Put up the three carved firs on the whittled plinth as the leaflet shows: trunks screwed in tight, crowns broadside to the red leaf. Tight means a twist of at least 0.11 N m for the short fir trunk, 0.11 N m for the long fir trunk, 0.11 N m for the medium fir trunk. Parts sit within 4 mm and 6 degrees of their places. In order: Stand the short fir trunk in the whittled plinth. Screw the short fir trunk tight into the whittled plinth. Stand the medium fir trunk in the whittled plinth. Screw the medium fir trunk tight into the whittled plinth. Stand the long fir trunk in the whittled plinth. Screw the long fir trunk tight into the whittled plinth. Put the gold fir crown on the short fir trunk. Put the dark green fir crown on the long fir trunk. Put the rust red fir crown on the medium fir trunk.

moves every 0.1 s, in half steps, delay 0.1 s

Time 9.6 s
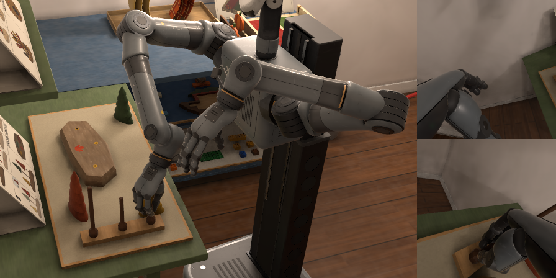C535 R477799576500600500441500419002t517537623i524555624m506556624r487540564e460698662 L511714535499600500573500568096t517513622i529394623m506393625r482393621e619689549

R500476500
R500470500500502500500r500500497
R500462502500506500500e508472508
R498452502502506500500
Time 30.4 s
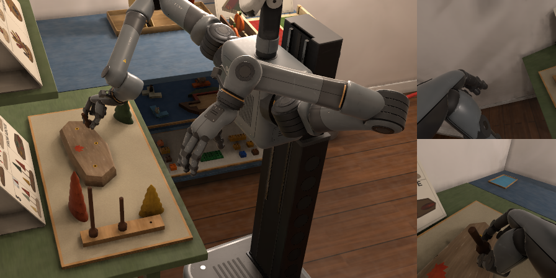C535 R417794677459588474446500584008t516531623i525567625m506545563r486543556e470701736 L511714536499600500573500568096t517513622i529394623m506393625r482393621e619688549

R473502529487528524500t503512497i499488497e490504490
R473502527489528526500t503511497i499489497
R473502527489526526500
R473504527491526526500
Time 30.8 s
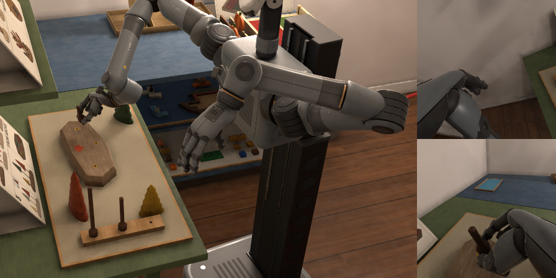C535 R410794684439576477465500593008t517531623i525567625m506545563r486543556e468703734 L511714536499600500573500568096t517513622i529394623m506393625r482393621e619689549

R475502525493524524500
R485492516496516514500
R496484504
R500486500
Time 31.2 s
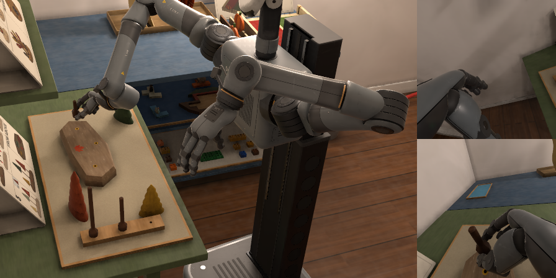C535 R406793687428567482476500597008t517531623i525567625m506545563r486543556e466704732 L511714536499600500573500568096t517513622i529394623m506393625r482393621e619689549

hold
hold
hold
R500506494494500500500
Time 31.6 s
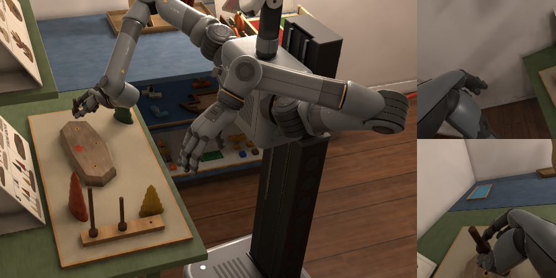C535 R406792687428568482476500597008t517531623i525567625m506545563r486543556e467704732 L511714536499600500573500568096t517513622i529394623m506393625r482393621e619689549

R502512490486500498500
R504520488480500495500
R504526486478500497500
R502528488482500497500
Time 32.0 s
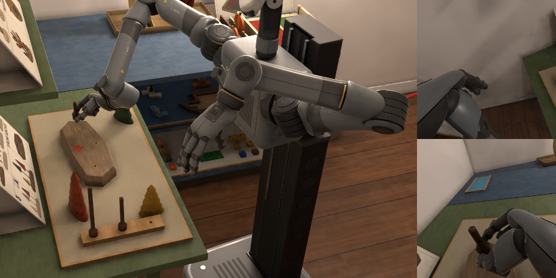C535 R407796684430566473476514596008t517531623i525567625m506545563r486543556e467705733 L511714536499600500573500568096t517513622i529394623m506393625r482393621e619689549

R502526492488500498500
R502516496
R502510498
hold
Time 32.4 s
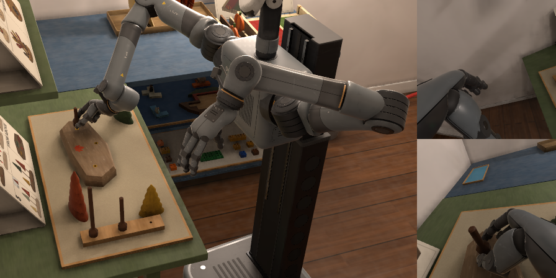C535 R407800683430565470477519595008t517531623i525567625m506545563r486543556e466707732 L511714536499600500573500568096t517513622i529394623m506393625r482393621e619689549

hold
hold
R498502502
R498502504
R500504504
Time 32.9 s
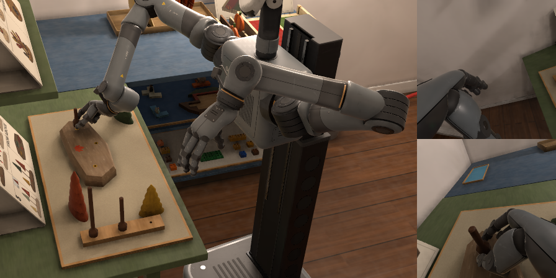C535 R407801683430565470476519595008t517531623i525567625m506545563r486543556e466707732 L511714536499600500573500568096t517513622i529394623m506393625r482393621e619689549

R500504502
R498506502
R498506502
R500506500
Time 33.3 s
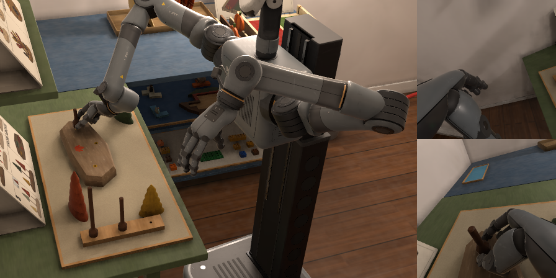C535 R407802684430565470476519595008t517531623i525567625m506545563r486543556e465707732 L511714536499600500573500568096t517513622i529394623m506393625r482393621e619689549

R500506500t501513496i499488496
Rt501516495i499485495
Rt502518494i499483495
Rt502522492i498479493
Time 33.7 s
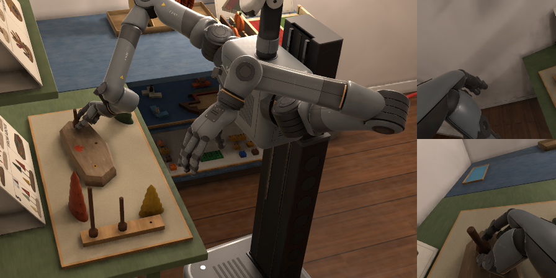C535 R407802684430565470476519595008t516531623i525566625m506545563r486543556e465708732 L512714536499600500573500568096t517513622i529394623m506393625r482393621e619689549

Rt504526490i498476491
R500504502t504526490i498475491
R500500502i498476491
R500494502t504524491
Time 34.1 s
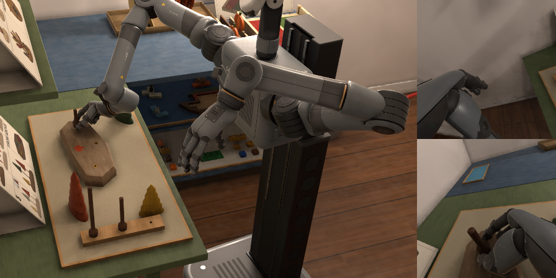C535 R407802684430565470476519595007t515532623i525566625m506545563r486543556e465707732 L511714536499600500573500568096t517513622i529394623m506393625r482393621e619689549

R500494502t505522492i498478492
Rt506515495i499485495
R500496500t506508498i499492498
hold
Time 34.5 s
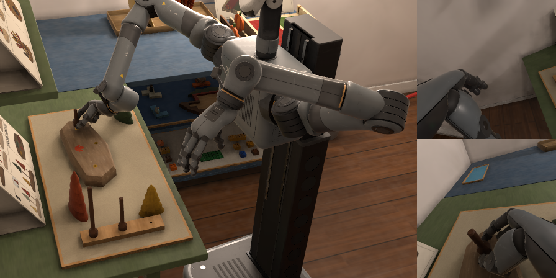C535 R407801684430565470476519595008t515531623i525566625m506545563r486543556e466707733 L511714536499600500573500568096t517513622i529394623m506393625r482393621e619689549

Rt504510498
hold
hold
R500502498
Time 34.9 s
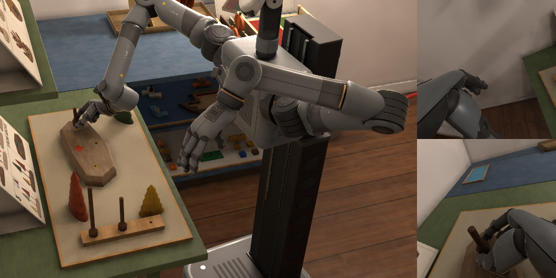C535 R406801684430565470476519595008t517531624i525567625m506545563r486543556e466707733 L511714536499600500573500568096t517513622i529394623m506393625r482393621e619689549

R502504496
R500504498
R498504500t501510497
R498506502i499492498
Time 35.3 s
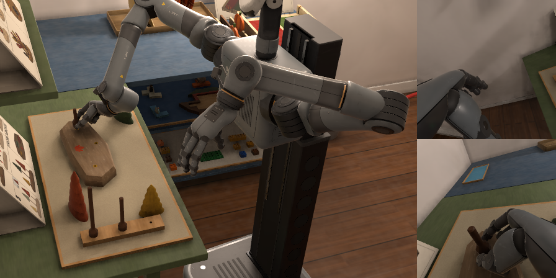C535 R406801683430565470476519595008t517531624i525567625m506545563r486543556e465707732 L511714536499600500573500568096t517513622i529394623m506393625r482393621e619689549

R500506502
R502506502t502510497i499491498
Rt502512496i499488497
R500506502t502515496i499486496
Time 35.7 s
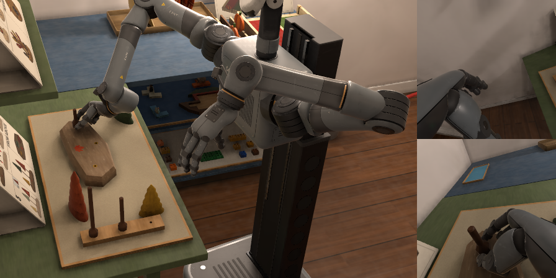C535 R406802684430565470476519595008t517531623i525567626m506545563r486543556e465708732 L512714536499600500573500568096t517513622i529394623m506393625r482393621e619689549

Rt502517495i498484495
Rt502520494i498481494
R502506502500500498500t503521492i498480493
R500506502t503520493
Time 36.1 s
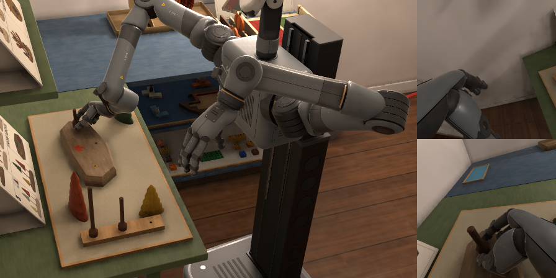C535 R406802684430565470476519595007t516532623i525566625m506545563r486543556e465708732 L512714536499600500573500568096t517513622i529394623m506393625r482393621e619689549

R500500502t503519494i498482494
R502492500t503518494
R502492500
R502496498t504512496i499488496
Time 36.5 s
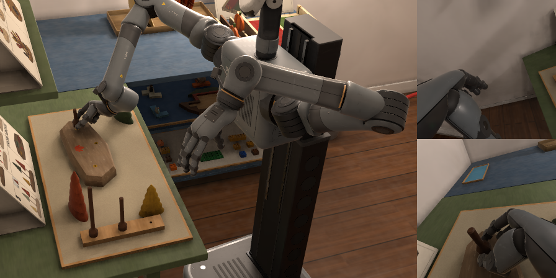C535 R406801684431565470476519595007t515532623i525566625m506545563r486543556e466707733 L511714536499600500573500568096t517513622i529394623m506393625r482393621e619689549

R502498498t504508498i499492498
Rt504509498
Rt503510498i499491498
Rt502511497i499490497
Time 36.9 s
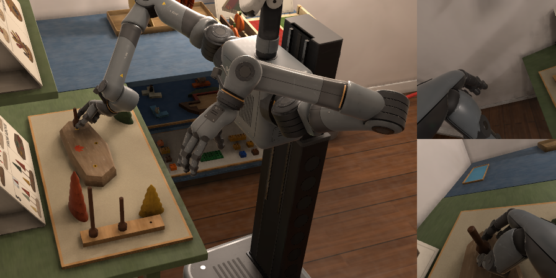C535 R407801683430565470476519595008t517531623i525567625m506545563r486543556e466707733 L511714536499600500573500568096t517513622i529394623m506393625r482393621e619689549

hold
R502500500t502510497e498494496
R504502500
R502504500
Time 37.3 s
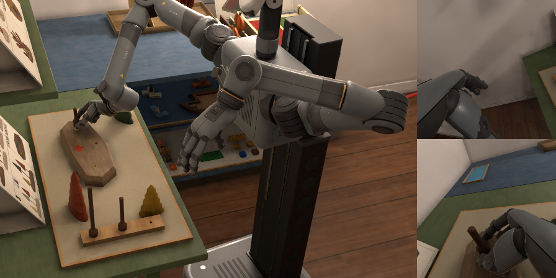C535 R407801683430565470476519595008t516532623i525567625m506545563r486543556e466706732 L511714536499600500573500568096t517513622i529394623m506393625r482393621e619688549

R500506502t503512496i499489497
R498506502
R498506500i499488497
R500504500
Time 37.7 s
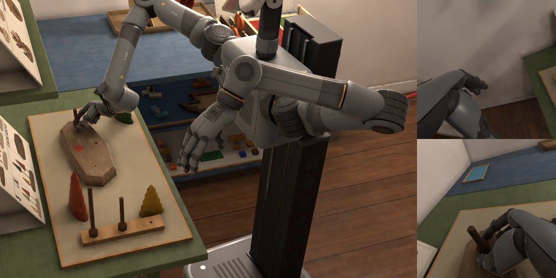C535 R407802684430565470476519595008t517532623i525567625m506545563r486543556e465707731 L511714536499600500573500568096t517513622i529394623m506393625r482393621e619688549

R500504500t503516495i499484495
R500506500t503519494i498481494
Rt503521493i498478493
Rt503524491i498476491
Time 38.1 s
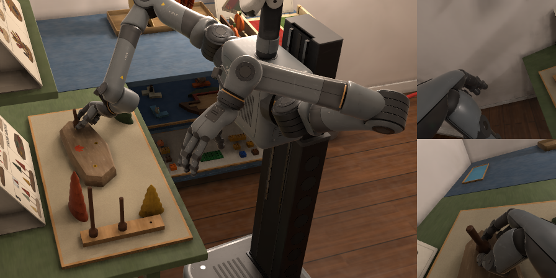C535 R407802684430565470476519595007t517532623i525567625m506545563r486543556e465707731 L512714536499600500573500568096t517513622i529394623m506393625r482393621e619688549

Rt504526490i498474490
R500504500
R500498500t505524491i498475491
R500494502t505523491i498476491
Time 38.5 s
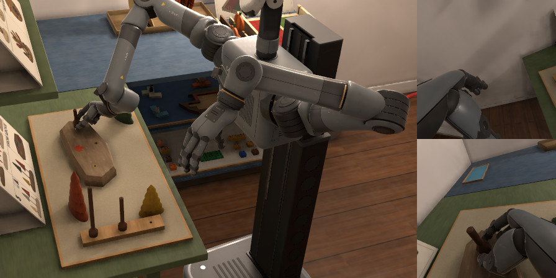C535 R407802683430565470476519595007t515533623i525566625m506545563r486543556e465707732 L511714536499600500573500568096t517513622i529394623m506393625r482393621e619689549

R498494500i498477492
R496494498t505516495i498484495
Rt505509498i499491498
hold
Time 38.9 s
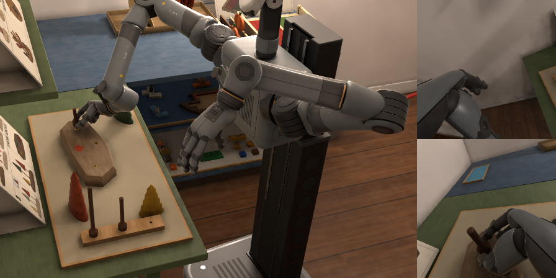C535 R406801683430565470476519595007t516532623i525567625m506545563r486543556e465707732 L511714536499600500573500568096t517513622i529394623m506393625r482393621e619689549

hold
R502500500498500504500t502509498i499491498
R504500498496500506500
R504500496496500506500
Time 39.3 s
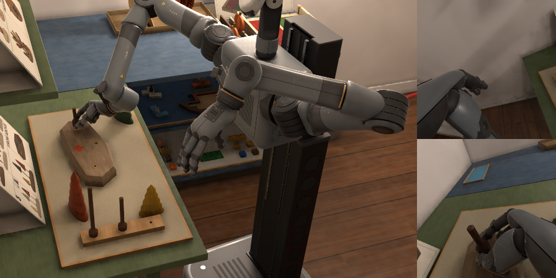C535 R407801683429563469476520595008t517531623i525567626m506545563r486543556e466707732 L511714536499600500573500568096t517513622i529394623m506393625r482393621e619689549

R504500498498500504500t501508498i499492498m500500501
Rr500499501
R500500500t501507498
Rt502507498i499493498m500499501r500499502
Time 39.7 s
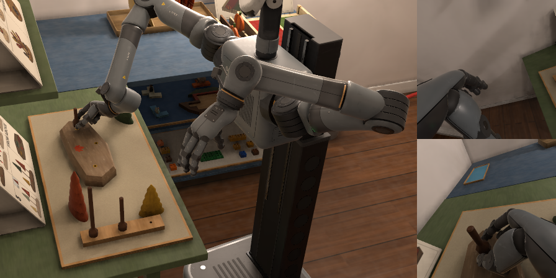C535 R407801683428562468475520595008t516532623i525567626m506545564r487542557e465707732 L511714536499600500573500568096t517513622i529394623m506393625r482393621e619688549

Rm500499502
hold
R500502502t502509498i499491498
R498504504t502510497i499490497m500501499r500501499
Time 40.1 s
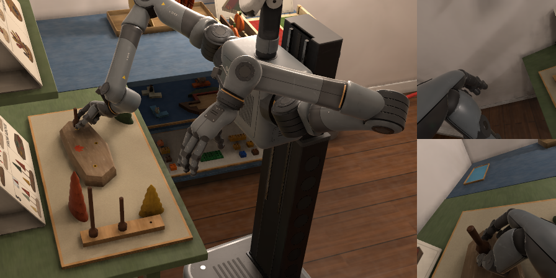C535 R407801683428562468475520595008t517531623i525567626m506544566r487542558e465707732 L511714536499600500573500568096t517513622i529394623m506393625r482393621e619688549

R498504502m500501498
R498504502r500501498
R498506502t502511497i499489497
R500506500t502512497i499488497m500500499
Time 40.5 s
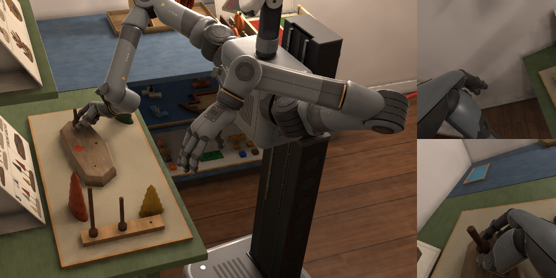C535 R406802683428562468475520595008t517532623i525567625m506545564r486543557e465708732 L511714536499600500573500568096t517513622i529394623m506393625r482393621e619688549

R500506500
Rt503515495i499485496
Rt503517494i499483495
Rt503519493i499481494
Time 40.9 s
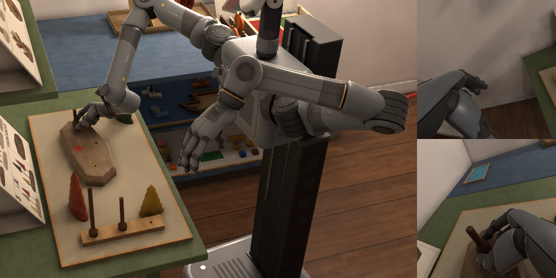C535 R406802683428561468475520595007t517532623i525567625m506545563r486543556e465708731 L512714536499600500573500568096t517513622i529394623m506393625r482393621e619688549

Rt503521493i498479493
Rt503522492i498477492
Rt503523491i498476491
R500498500i498477492
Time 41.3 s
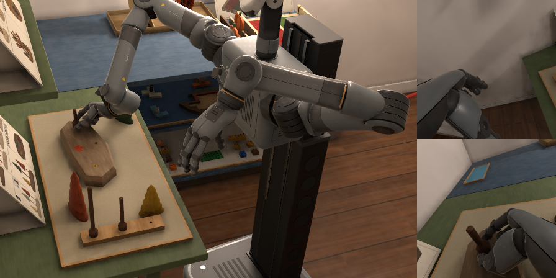C535 R406802683428561468475520595007t516533623i525566625m506545563r486543556e465708731 L512714536499600500573500568096t517513622i529394623m506393625r482393621e619688549

R500492502t504522492
R502492504t505518494i498480494
R504496506t506511497i499487496
Rt505508498i499490497
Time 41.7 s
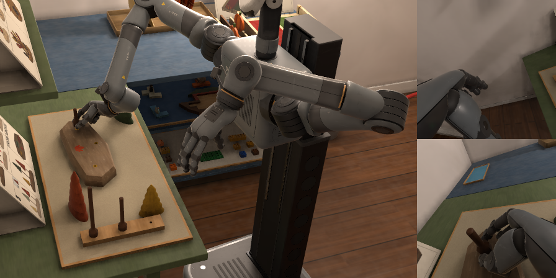C535 R407801684428562468476520595007t515533623i525567626m506545563r486543556e466707733 L511714536499600500573500568096t517513622i529394623m506393625r482393621e619689549

Ri499491497
Ri499491498
Rt503510497i499490498
Rt503512497i499488497
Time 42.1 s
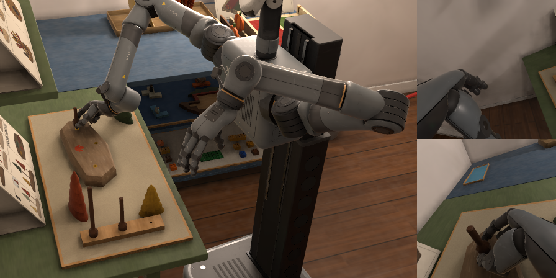C535 R407801684428562468476520595008t517532623i525567626m506545563r486543556e466707733 L511714536499600500573500568096t517513622i529394623m506393625r482393621e619689549

R502500498t502511497
R504502498i499488497
R502504500i499489497
R500504500
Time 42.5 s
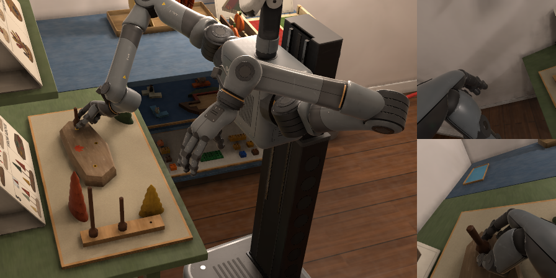C535 R407801684428562468476520595008t516532623i525567626m506545563r486543556e466707733 L511714536499600500573500568096t517513622i529394623m506393625r482393621e619688549

R498506502
R498506502
R500506500
R500506500t502512497i499488497
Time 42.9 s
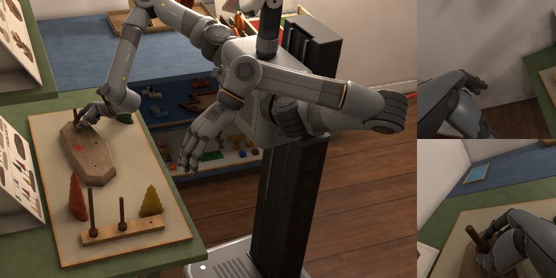C535 R407802684428561468475520595008t517532623i525567625m506545563r486543556e465708732 L512714536499600500573500568096t517513622i529394623m506393625r482393621e619688549

Rt502514496i499486496
Rt502516495i498484495
Rt502518494i498482494
Rt503520493i499481494
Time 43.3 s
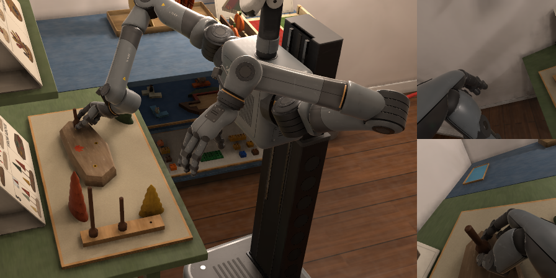C535 R407802684428561468475520595007t517532623i525567625m506545563r486543556e465708732 L512714536499600500573500568096t517513622i529394623m506393625r482393621e619688549

Rt503521492i498479493
R500498500
R500494500500500500500
R500494496500500506500t504520493
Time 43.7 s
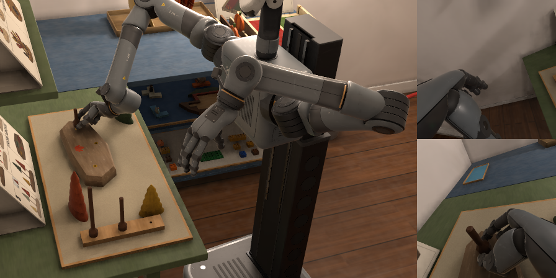C535 R407802684428561468475520595006t515533623i525567625m506545563r486543556e466708733 L511714536499600500573500568096t517513622i529394623m506393625r482393621e619689549

R502494492500500510500t505513496i499484495
R502496494498500508500t504508498i499490497
hold
Ri499490498
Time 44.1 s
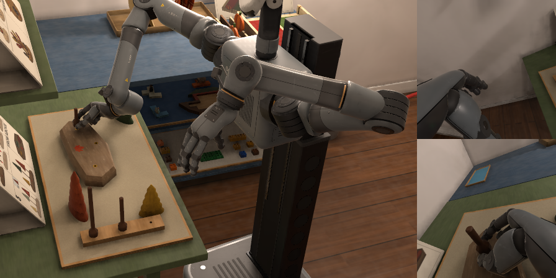C535 R407801683425557467474520595008t516532623i525567625m506545563r486543556e465708732 L511714536499600500573500568096t517513622i529394623m506393625r482393621e619689549

Rt503510497
R500502500
R500504500
R500506500
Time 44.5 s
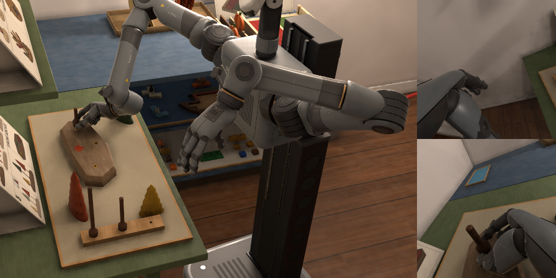C535 R407801683425557468474520595008t517532623i525567626m506545563r486543556e465709731 L511714536499600500573500568096t517513622i529394623m506393625r482393621e619689549

R500506500
R502508500t502508498i499490497
R502508500
R500506500t502509498
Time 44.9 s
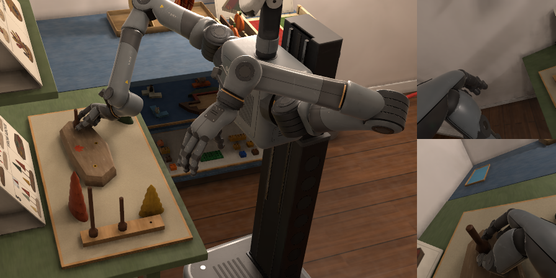C535 R407802683425557468474520595008t517532623i525567626m506545563r486543556e464709731 L511714536499600500573500568096t517513622i529394623m506393625r482393621e619688549

Rt503512497i499488497
R500504500500500500500t503515495i499485495
Rt503518494i499483495
R498504498t503519494i498481494
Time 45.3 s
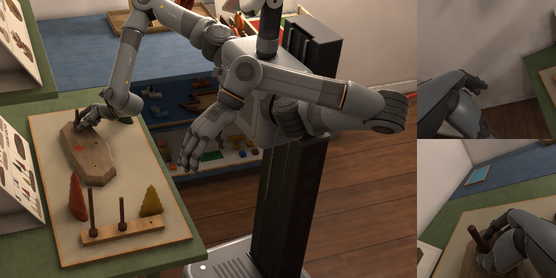C535 R407803683425558468474519595007t517532623i525567625m506545563r486543556e464709731 L511714536499600500573500568096t517513622i529394623m506393625r482393621e619688549

Rt503521493i498479493
R498504498500500500500t504520493
R496504500502500494500t504519493i498480493
R496502498502500488500t504518494i498481494
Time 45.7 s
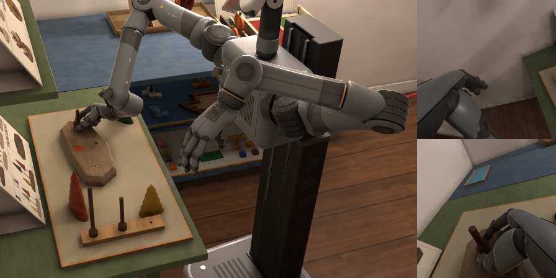C535 R407803683426560469475519595007t516532623i525567625m506545563r486543556e464709731 L512714536499600500573500568096t517513622i529394623m506393625r482393621e619688549

R494500498504500488500t504517494i498482494
R496498498504500488500t504515495i499484495
R496496498502500492500t505513496i499487496
R496498498500500494500t505515495i499485495
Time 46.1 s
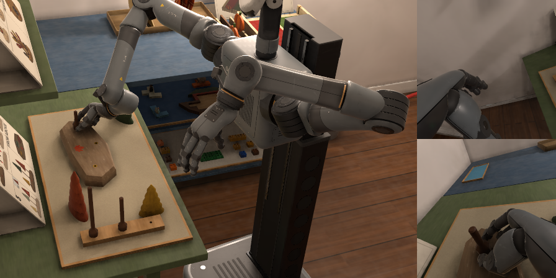C535 R407803683432567471477518596007t515532623i525567625m506545563r486543556e464708731 L511714536499600500573500568096t517513622i529394623m506393625r482393621e619689549

Rt505517495i498483495e498492494
Rt505518494i498481494
Rt506520493i498480493
R498498500
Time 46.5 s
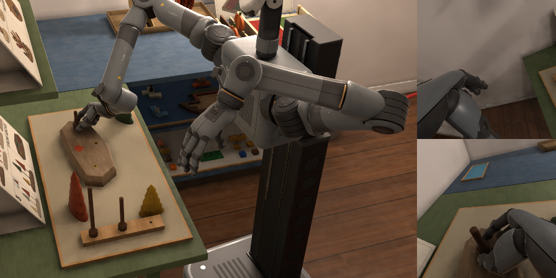C535 R407803683433568471477519596007t515533623i525566625m506545563r486543556e464707730 L511714536499600500573500568096t517513622i529394623m506393625r482393621e619689549

Rt506518494i498481494
R496500500500500498500
R496500500500500494500
R496502500500500494500
R494502500500500494500
hold
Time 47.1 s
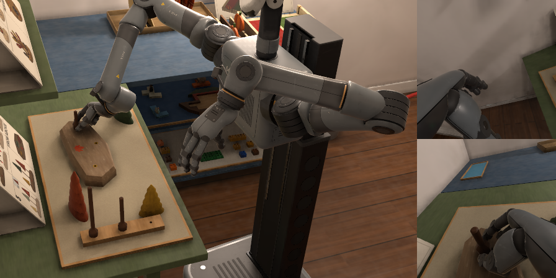C535 R407803683435570471478519596007t515532623i525566625m506545563r486543556e465706730 L512714536499600500573500568096t517513622i529394623m506393625r482393621e619689549

hold
Rt505514496i499486496
Rt502505499i500495499
R496500500t500499500i500501500
R498498500t500499500
R506492502t500499500i500502500
R516482509t500498500i500502500
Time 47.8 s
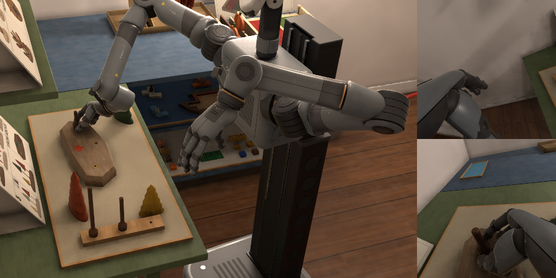C535 R406803683436571471478519596010t514530623i525568625m506545563r486543556e465706731 L511714536499600500573500568096t517513622i529394623m506393625r482393621e619689549

R529470515t501493500i501505500m500500502r500499502
R535460517500500498500t502485500i501510500m500499505r500499505
R522450511506498488500t502484500i501512499m500500506r500499505
R504446502513496476500i501507499m500500506r500499505
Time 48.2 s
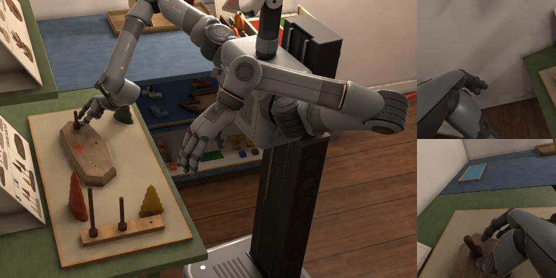C535 R413795686437572471478519596023t516521623i526575626m506544566r487542559e472703739 L511714536499600500573500568096t517513622i529394623m506393625r482393621e619689549

R494446498515496470500m500500506r500499505
R492448496517496469500m500499505r500499505
R494446498517498469500m500499504
R496450498515496472500
